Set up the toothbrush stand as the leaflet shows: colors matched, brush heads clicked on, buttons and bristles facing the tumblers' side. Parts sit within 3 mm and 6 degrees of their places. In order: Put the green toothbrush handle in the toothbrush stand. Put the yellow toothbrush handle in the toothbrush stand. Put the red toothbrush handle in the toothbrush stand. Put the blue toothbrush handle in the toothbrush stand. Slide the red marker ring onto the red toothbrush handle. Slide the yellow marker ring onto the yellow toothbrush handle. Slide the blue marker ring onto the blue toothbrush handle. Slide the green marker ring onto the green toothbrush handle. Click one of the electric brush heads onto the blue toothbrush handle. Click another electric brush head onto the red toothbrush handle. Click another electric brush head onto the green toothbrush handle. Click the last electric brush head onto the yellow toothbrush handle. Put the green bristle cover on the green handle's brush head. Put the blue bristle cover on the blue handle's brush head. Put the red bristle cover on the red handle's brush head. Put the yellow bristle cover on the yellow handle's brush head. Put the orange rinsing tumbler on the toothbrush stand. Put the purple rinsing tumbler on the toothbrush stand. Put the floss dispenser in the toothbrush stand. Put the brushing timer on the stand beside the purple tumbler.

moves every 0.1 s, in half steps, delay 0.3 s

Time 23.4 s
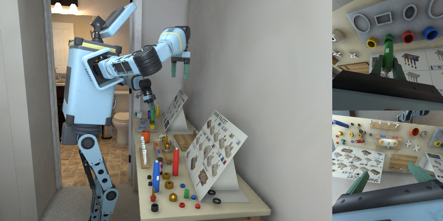C513 R522526542500600500454500589110e486505483 L485602662532594488535500594026e410548721

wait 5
L498502499
L498506499502498501500
L496510500502496501500
L498512499
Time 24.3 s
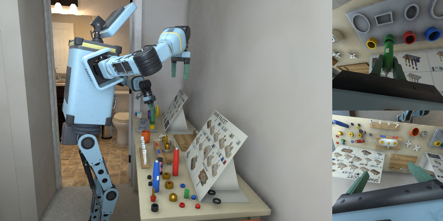C513 R522525542500600500454500589110e486505483 L485602662532594488535500594026e410548721

L498512499
L498512499
L497512501
L500512500
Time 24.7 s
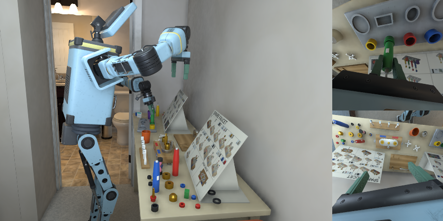C513 R522525542500600500454500589110e486505483 L484604662532594490533499594026e410549720

L500510500
L500510500
L500510500
L500510500
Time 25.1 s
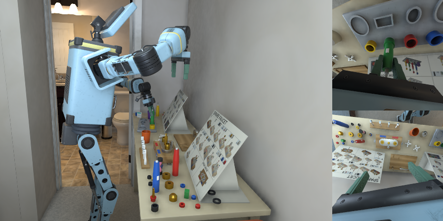C513 R522525542500600500454500589110e486505483 L484607662532594489533499594026e409551720

L500510500
L502512501
L502512501
L500508500
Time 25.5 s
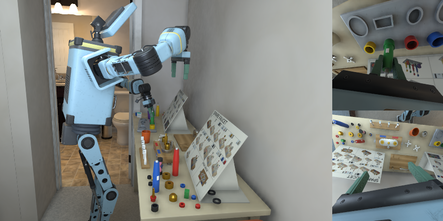C513 R522525542500600500454500589110e486505483 L484609662532594489533499594026e409552719

hold
hold
L500500500
hold
hold
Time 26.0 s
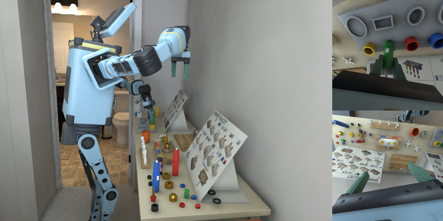C513 R522526542500600500454500589110e486505483 L484611662532594489533499594026e409553719

hold
L500500500500500500515
L500500500500500500511
hold
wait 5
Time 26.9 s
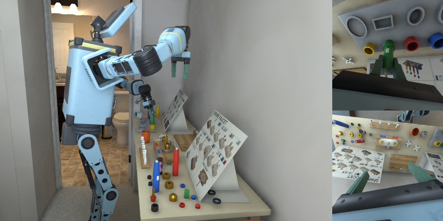C513 R522525542500600500454500589110e486505483 L484611662532594489533499594027e409553719

L500478500
L500452500
L500426500
L498416504500500500507
L501434523
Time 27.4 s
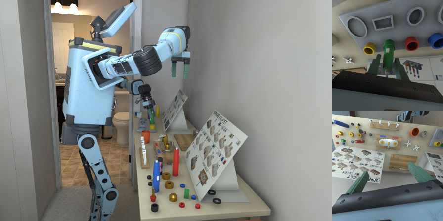C513 R522525542500600500454500589110e486505483 L484607662533594489533499594037e410551720

L504464548499498502500
L504486577499496502500
L507494599500494500500
L505500609e453478529
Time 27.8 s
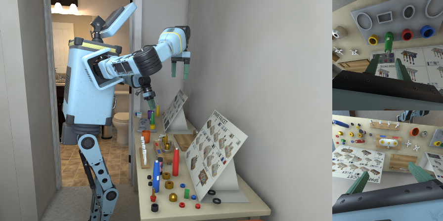C513 R522525542500600500454500589110e486505483 L484593665533594489533499594044e409544723

L507500610500496500500e457478525
L508500608500494500500e463482519
L508498608500494500500
L508498608500494500500
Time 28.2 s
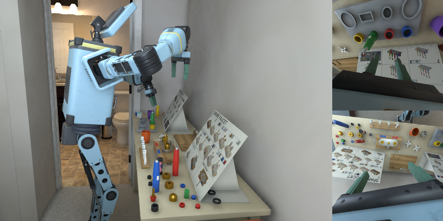C513 R522525542500600500454500589110e486505483 L486592686533594490530500596044e399540729

L508502608
L510502609501496498500
L510500609501494498500
L508500608500494500500
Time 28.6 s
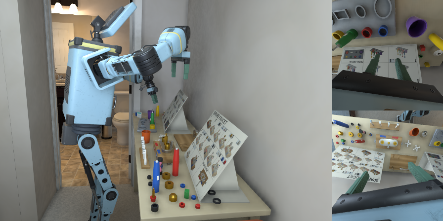C513 R522525542500600500454500589110e486505483 L487591709533594491526500597044e394538732

L508500608502494501500
L507502606502494501500
L508506600501494498500
L505520571501496498500
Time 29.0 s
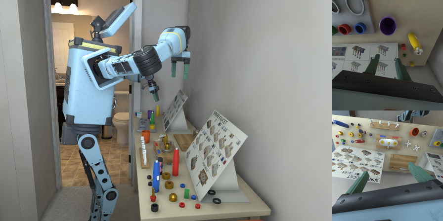C513 R522525542500600500454500589110e486505483 L490592733533594492522500598044e395537732

L503530538
L502522513e508500498
hold
hold
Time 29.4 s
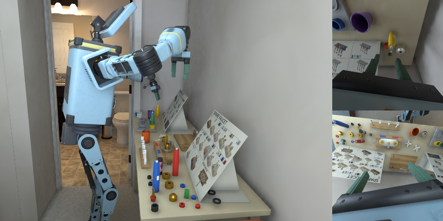C513 R522525542500600500454500589110e486505483 L491595751534594493519500598044e400538730

hold
hold
L499516497
L499534493
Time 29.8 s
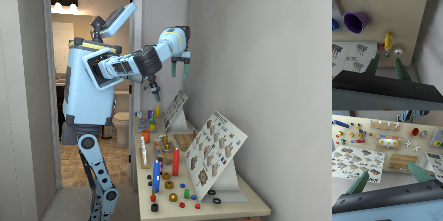C513 R522525542500600500454500589110e486505483 L491596752534594494519499598044e400537730

L501552494
L501560498
L500556500
L498544499
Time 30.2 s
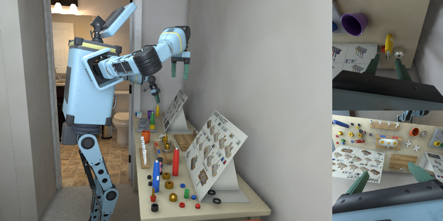C513 R522525542500600500454500589110e486505483 L491603751534594494519500598044e401540729

L501532498
L498526499
hold
L500504500
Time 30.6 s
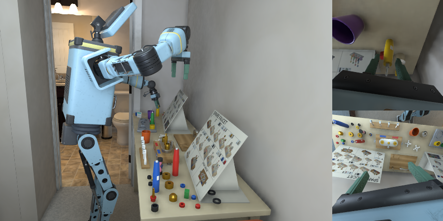C513 R522525542500600500454500589110e486505483 L491612751534594494519500598044e402544727

hold
L500500500500500500460
L500500500500500500460
L500500500500500500460
L500500500500500500471
